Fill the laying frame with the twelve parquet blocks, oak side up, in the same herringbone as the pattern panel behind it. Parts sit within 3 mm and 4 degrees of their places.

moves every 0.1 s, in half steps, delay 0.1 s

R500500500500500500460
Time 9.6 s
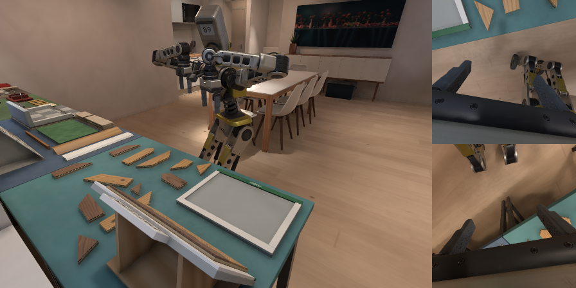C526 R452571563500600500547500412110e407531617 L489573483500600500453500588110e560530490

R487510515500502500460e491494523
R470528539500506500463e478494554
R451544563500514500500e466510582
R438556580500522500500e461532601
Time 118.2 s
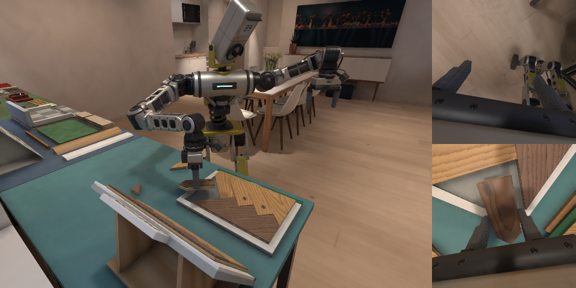C526 R478619407501599487512487402049e421573457 L610573485500600500401500486110e628532553

hold
hold
R498500499
R500508500
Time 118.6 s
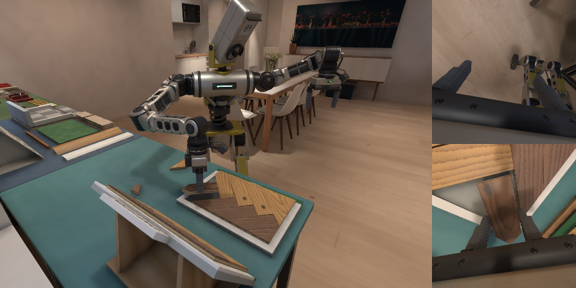C526 R481620405502599486514486402049e423574457 L610573485500600500401500486110e628532553

R501520498
R505526497
R510518493499500498500
R510508493
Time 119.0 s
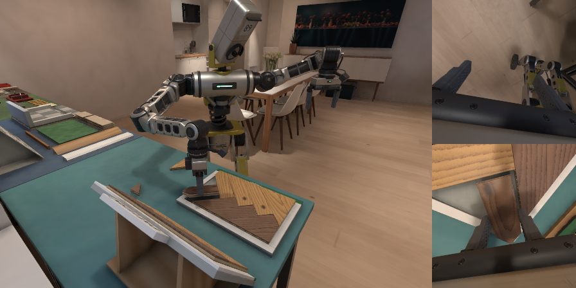C526 R481624405502599486514486402049e423575457 L610573485500600500401500486110e628532553

R505502495500500500500
hold
hold
hold
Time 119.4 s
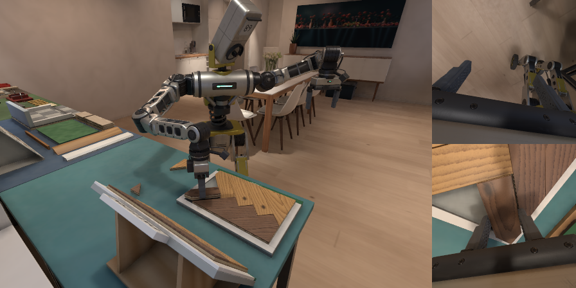C526 R482625404502599486514486402049e425575457 L610573485500600500401500486110e628532553

R500500500
R501500498
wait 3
R500506500
R501512498498500499500
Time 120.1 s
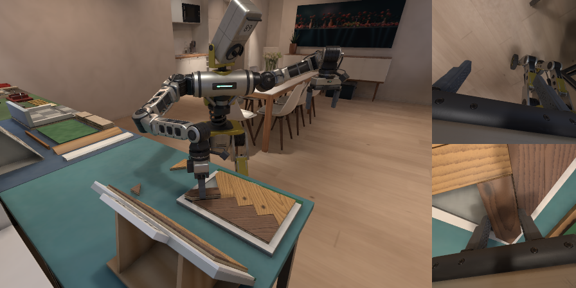C526 R482625404502599486514486402049e425575457 L610573485500600500401500486110e628532553

R500510500
R500504500
hold
hold
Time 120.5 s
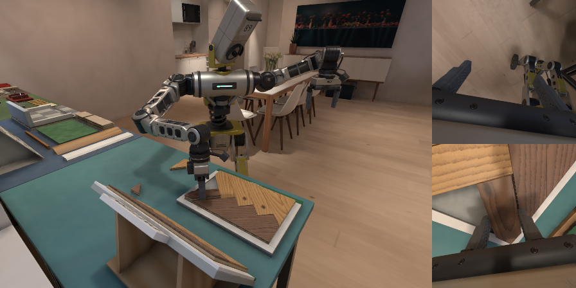C526 R482627404502599485514485402049e425576457 L610573485500600500401500486110e628532553

R500500500500500500514
R500500500500500500513
hold
hold
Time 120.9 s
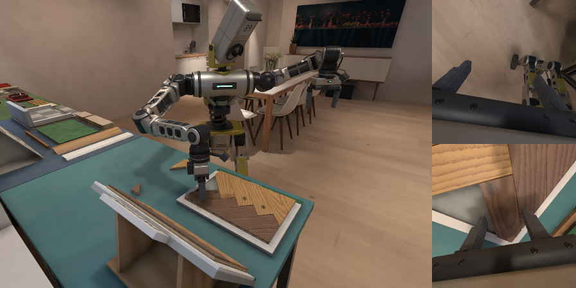C526 R482627403502599485514485402062e425576457 L610573485500600500401500486110e628532553

R501500496
R503500490
R503500488
hold
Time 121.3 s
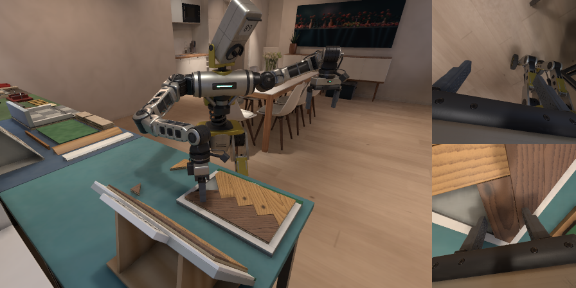C526 R483627402502599485514485402062e426576457 L610573485500600500401500486110e628532553

R498482508500498500500
R490448526500496500500
R476438556502484501500
R461462593508464502500
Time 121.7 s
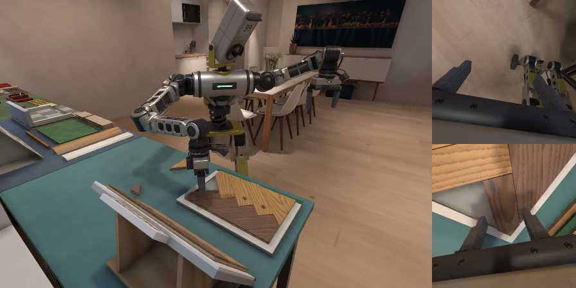C526 R481620406503599485516485402062e424574457 L610573485500600500401500486110e628532553

R450490617512450503500
R450502623511444505500
R453504622511442505500
R453506622510440507500
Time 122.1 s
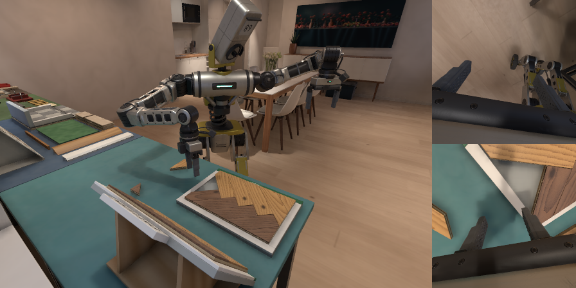C526 R472617429504600492550491414062e408572464 L610573485500600500401500486110e628532553

R453504620509444507500
R456504617509448507500
R462502604507460506500
R470500585505478504500
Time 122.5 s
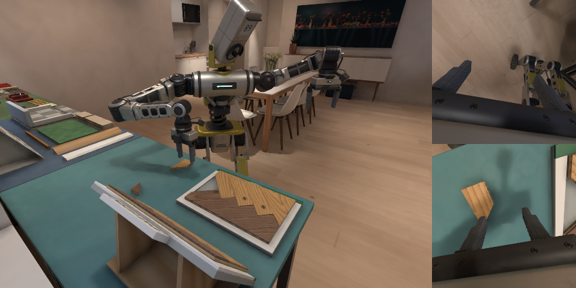C526 R462618454501600498580498439062e394571475 L610573485500600500401500486110e628532553

R480500557504492501500
R490502526
hold
hold
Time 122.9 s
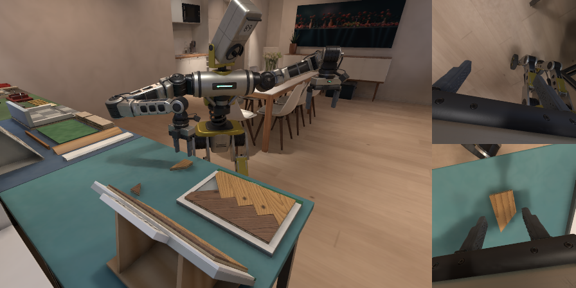C526 R459618464500600500583499445062e389569481 L610573485500600500401500486110e628532553

hold
R500522500
R502546499
R502552499
R501544498
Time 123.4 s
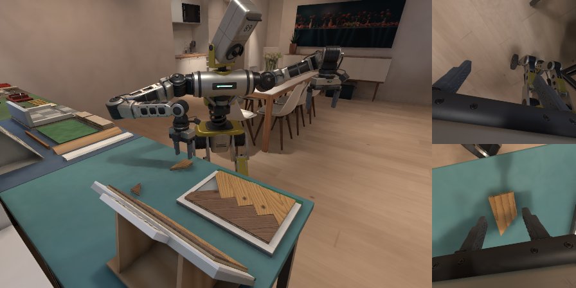C526 R459622463500600500583500444062e389571482 L610573485500600500401500486110e628532553

R501534498
R500522500
R500510500
hold
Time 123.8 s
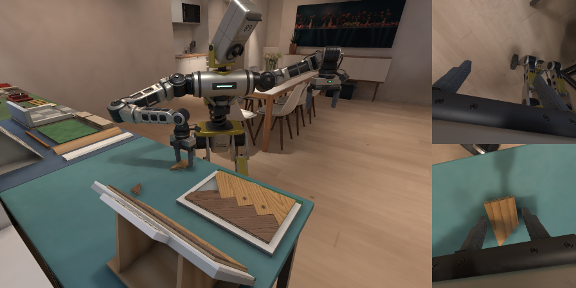C526 R459630463500600500583500444062e389574482 L610573485500600500401500486110e628532553

hold
R500500500500500500482
hold
hold
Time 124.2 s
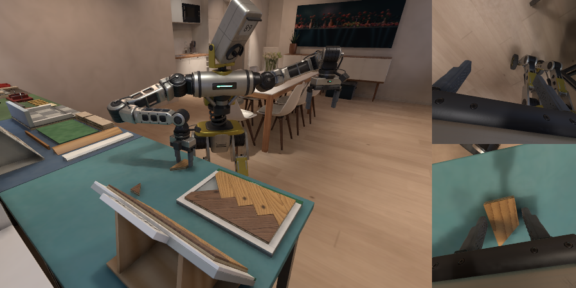C526 R459630463500600500583500444049e389574483 L610573485500600500401500486110e628532553

hold
R500496500
R500476500
R503452497500504500500
R512438480499526502500
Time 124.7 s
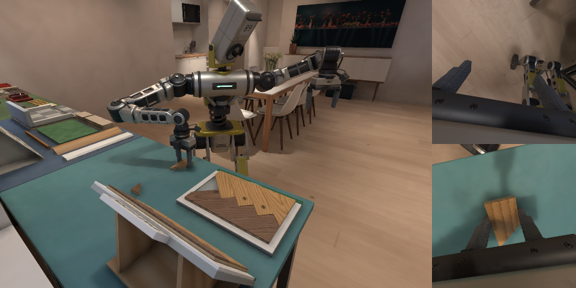C526 R459628463500600500583500444049e389573482 L610573485500600500401500486110e628532553

R523440465501550502500
R529462456503568503500
R529484456504578501500
R530496454504584501500
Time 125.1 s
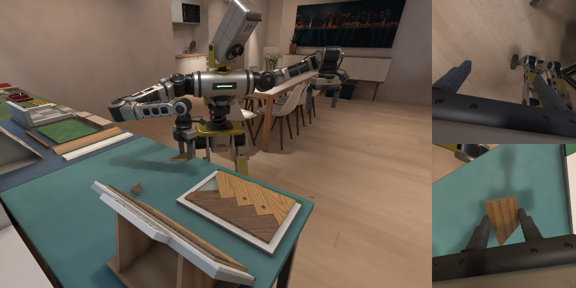C526 R463617457499600501561501421049e395572475 L610573485500600500401500486110e628532553

R532500453504584501500e537504467
R532500455504584501500
R529500456502584501500
R527500456502584501500
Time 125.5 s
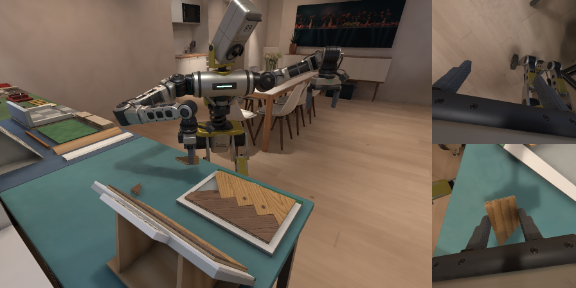C526 R470617447500600505505505400049e402573468 L610573485500600500401500486110e628532553

R530502454502584499500
R532500453502584499500
R532500453502582499500
R532498453501582496500
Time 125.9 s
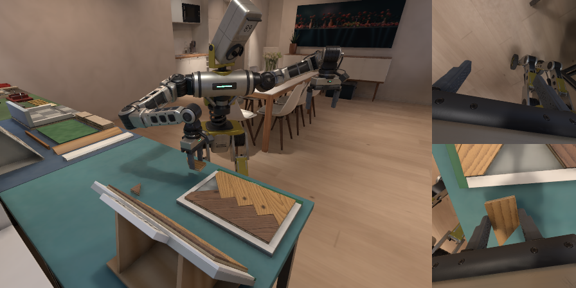C526 R476617438504600507446508416049e409575464 L610573485500600500401500486110e628532553

R534500454501584496500
R533502455501580496500
R532504455501572498500
R530514454501550498500
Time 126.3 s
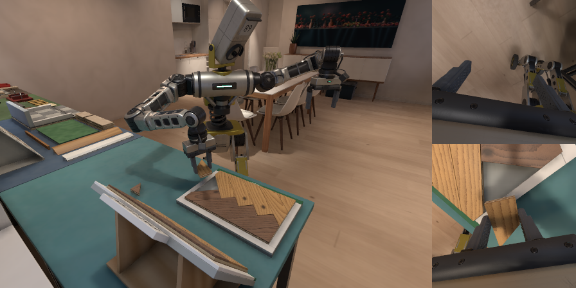C526 R483617428509599504408510462049e416577461 L610573485500600500401500486110e628532553

R527522458499526498500
R516518473498510499500
hold
R501500498
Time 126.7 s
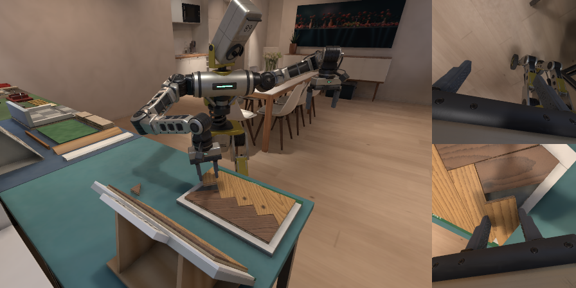C526 R488620420511599502402511486049e423578458 L610573485500600500401500486110e628532553

R500500500500500500500
hold
R502502501
R500514500501500498500
R499526498
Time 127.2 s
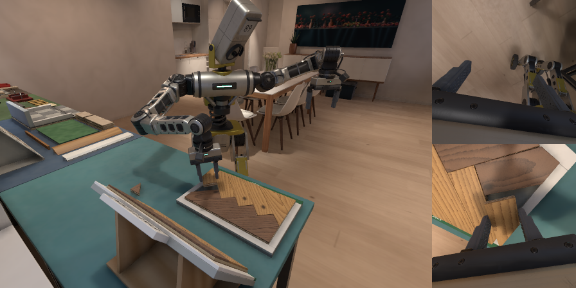C526 R488621419511599501402511486049e423578458 L610573485500600500401500486110e628532553

R502524494
R509514492
R508506494
hold
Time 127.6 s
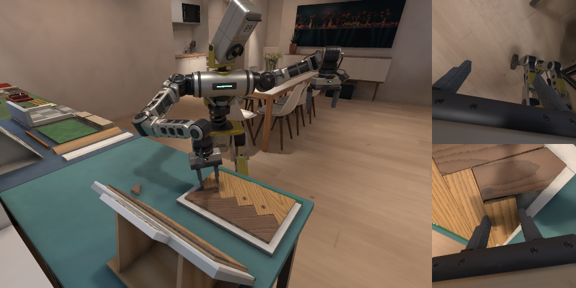C526 R489625418512599502402512486049e424580458 L610573485500600500401500486110e628532553

hold
R498504499498500499500
R498508499
hold
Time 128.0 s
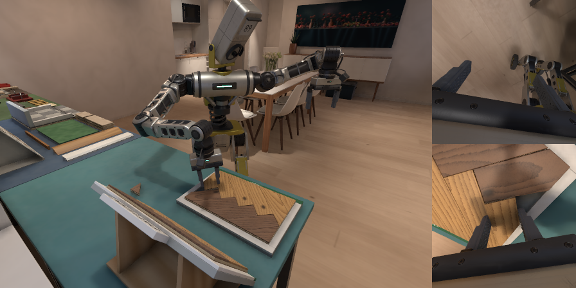C526 R489626418512599501402512486049e424580458 L610573485500600500401500486110e628532553

R500502500
hold
hold
R500500500500500500514
R500500500500500500513
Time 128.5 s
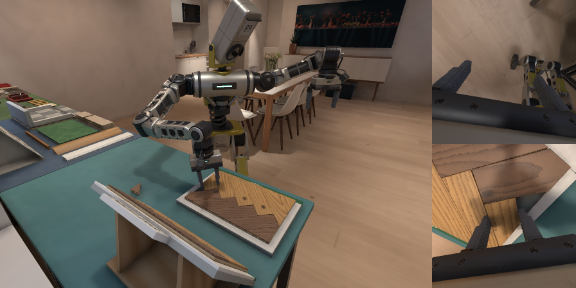C526 R489626418512599501402512486049e424580459 L610573485500600500401500486110e628532553

hold
hold
R504500501
R512500501
R512498501
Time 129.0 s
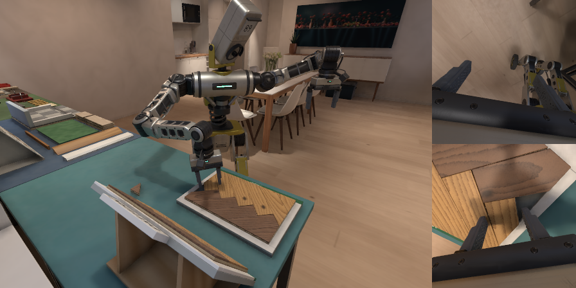C526 R489626418512599501402512486062e424581459 L610573485500600500401500486110e628532553

R506498502
R494484500
R479456500
R451444498499500502500
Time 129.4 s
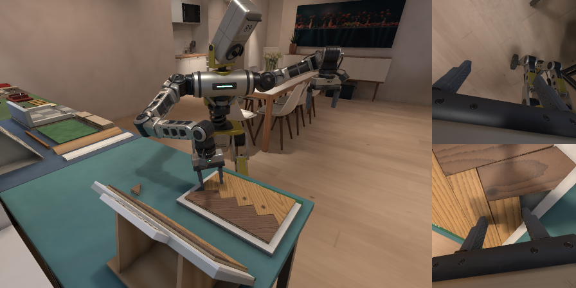C526 R490625418512599501402512486062e425580458 L610573485500600500401500486110e628532553

R417456499501498504500
R392476500500498506500
R380492499500498506500
R376500498500498506500
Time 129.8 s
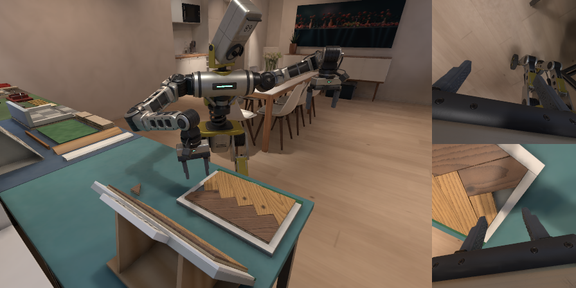C526 R475616418509600501402509485062e414575461 L610573485500600500401500486110e628532553

R371502499500496506500
R370502498500496508500
R372504497500498508500
R380504497500498506500
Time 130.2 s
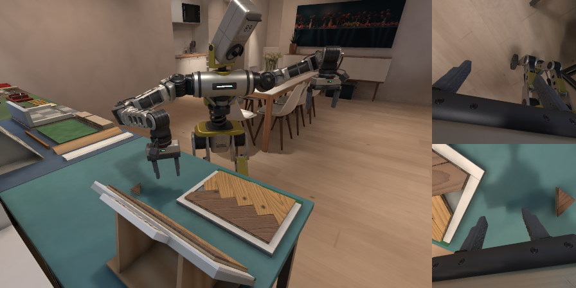C526 R447616418504600500402504483062e398572472 L610573485500600500401500486110e628532553

R392502498498498506500
R408500501499498504500
R429500503
R454500501
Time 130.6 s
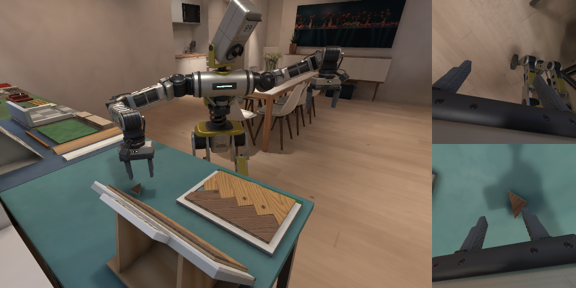C526 R424617418501600500402501482062e389569481 L610573485500600500401500486110e628532553

R479500500499500502500
R496500499
hold
hold
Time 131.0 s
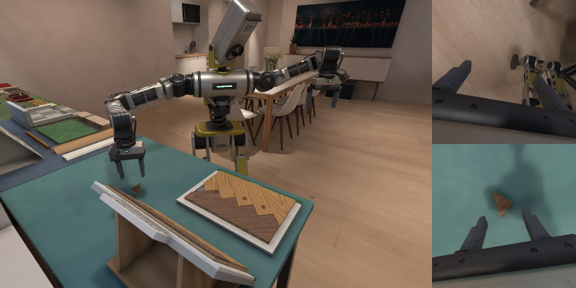C526 R418617418500600500402500481062e387568483 L610573485500600500401500486110e628532553

hold
R499524498
R499548498500498500500
R499556498
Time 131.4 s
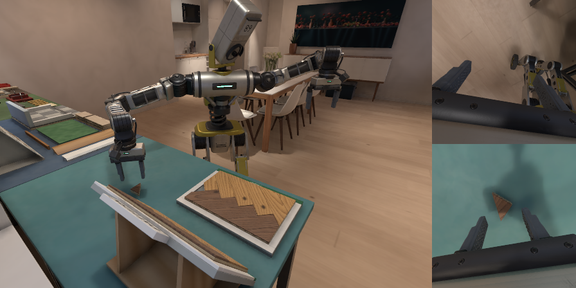C526 R418620417500600500402500481062e388568483 L610573485500600500401500486110e628532553

R501546498500498500500
R500534500
R500522500
R500512500
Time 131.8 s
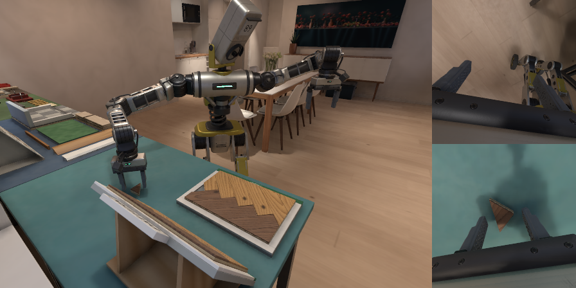C526 R418629417500600500402500480062e388571483 L610573485500600500401500486110e628532553

R500504500
hold
hold
R500500500500500500467
hold
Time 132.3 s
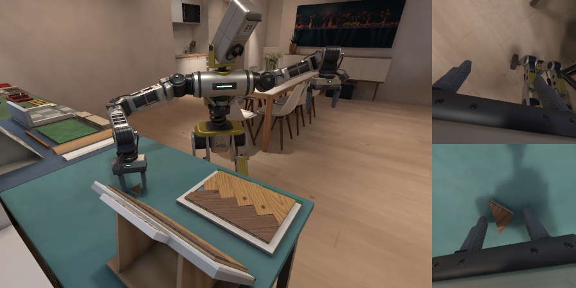C526 R418630417500600500402500480062e388572483 L610573485500600500401500486110e628532553

hold
hold
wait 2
R500488500
R502466501
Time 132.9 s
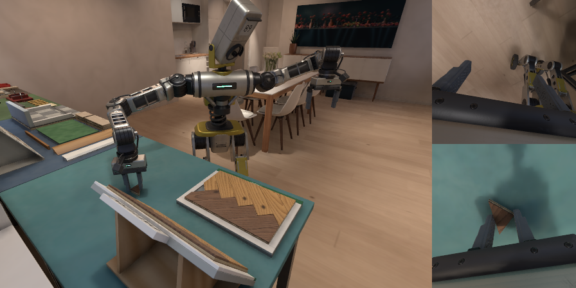C526 R418630417500600500402500480034e388572483 L610573485500600500401500486110e628532553

R515448500500488500500
R537440500499466502500
R557450498499444504500
R564472495499430504500
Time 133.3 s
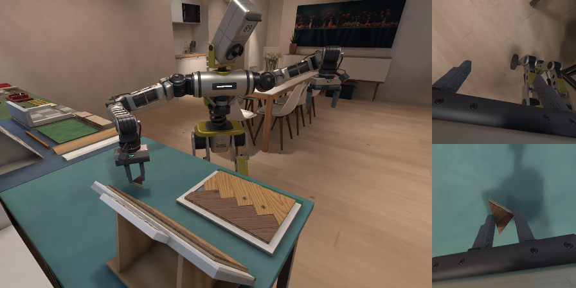C526 R423619417499600499407499464034e389570482 L610573485500600500401500486110e628532553

R564492495499422504500
R563500497497420503500
R565500498498420501500
R568502496498420501500
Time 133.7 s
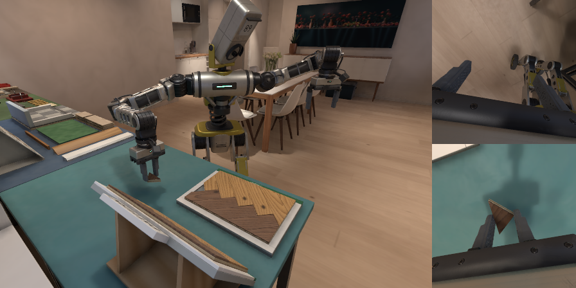C526 R437617416497600497441496419034e394570476 L610573485500600500401500486110e628532553

R568502496496420501500
R563502497496420501500
R563500497496420499500
R566498494496418499500
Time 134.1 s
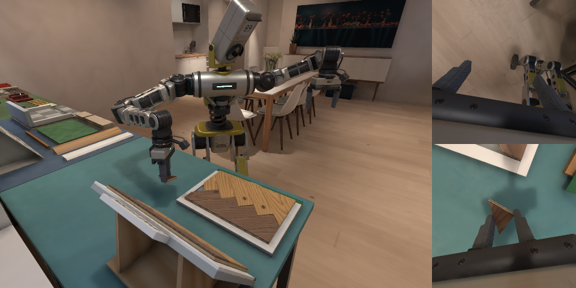C526 R451617416499600493496493400034e399571470 L610573485500600500401500486110e628532553

R566498494494418498500
R566500496494420498500
R566502496497422497500
R566504496497426497500
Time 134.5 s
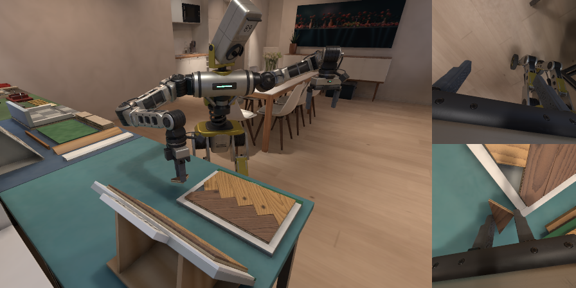C526 R465617415506599491553490416034e406572465 L610573485500600500401500486110e628532553

R564510495497442497500
R559518498499466498500
R542518499500486500500
R518510501
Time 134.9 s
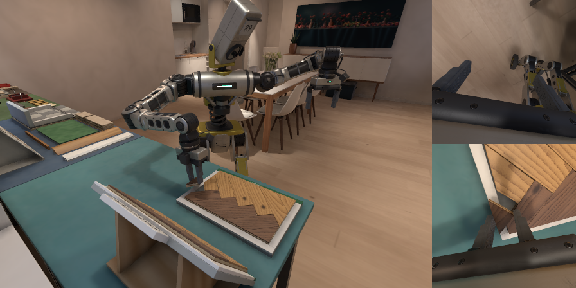C526 R478620414510599493579488440034e414573461 L610573485500600500401500486110e628532553

R504502501
hold
hold
R502512499
R504524499
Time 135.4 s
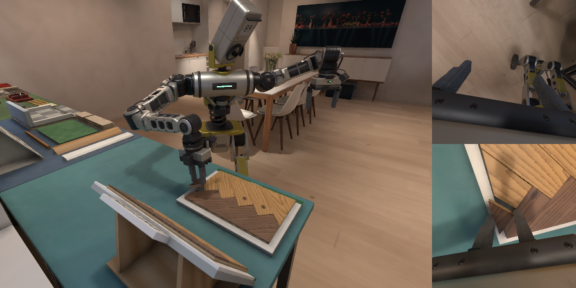C526 R479620414510599493579488440034e416574460 L610573485500600500401500486110e628532553

R509522496
R510510493
R508504494
R505500497
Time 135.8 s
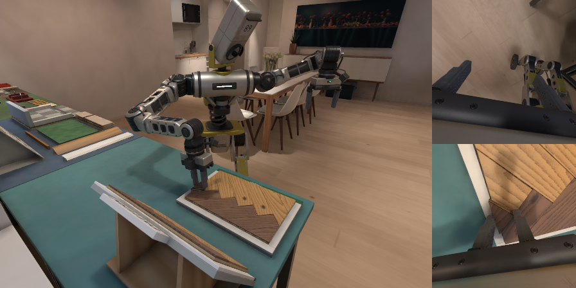C526 R481624413510599493579488440034e417575460 L610573485500600500401500486110e628532553

hold
hold
R500500500
hold
R500504500
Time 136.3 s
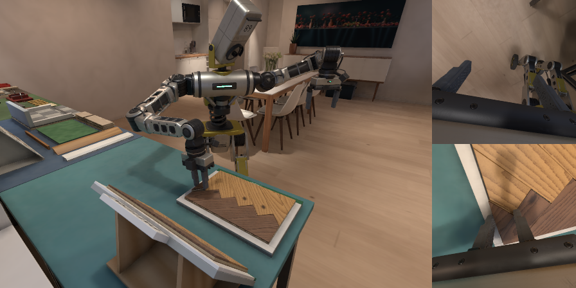C526 R481624413510599493579488440034e418575459 L610573485500600500401500486110e628532553

R498512499498500499500
R496514499
hold
R500502500
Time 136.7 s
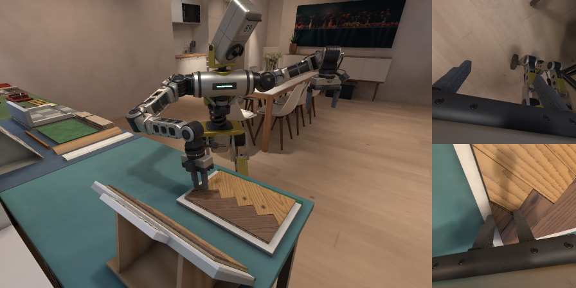C526 R481626413510599492579487440034e417576460 L610573485500600500401500486110e628532553

hold
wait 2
R500500500500500500526
hold
hold
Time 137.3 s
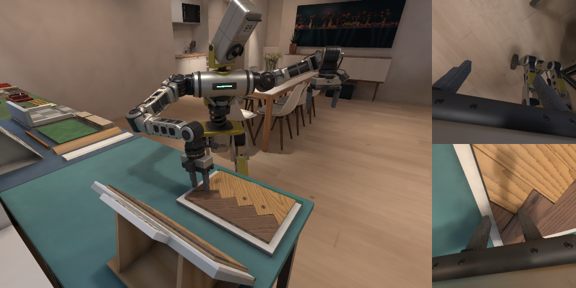C526 R481626413510599492579487440060e417576460 L610573485500600500401500486110e628532553

hold
R500494500
R498468501
R499436502
R520412512503500503500
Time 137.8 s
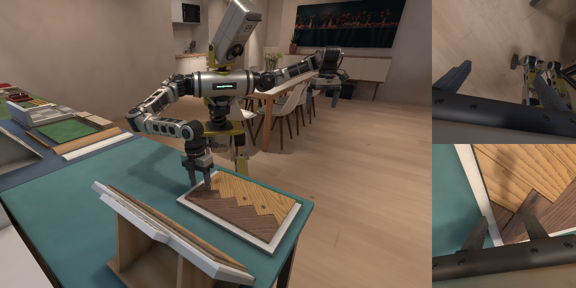C526 R481624413510599492579487440060e417575460 L610573485500600500401500486110e628532553

R547406526507500506500
R573414537508500509500
R585424543507500510500e576444468
R584434543507498510500e577426472
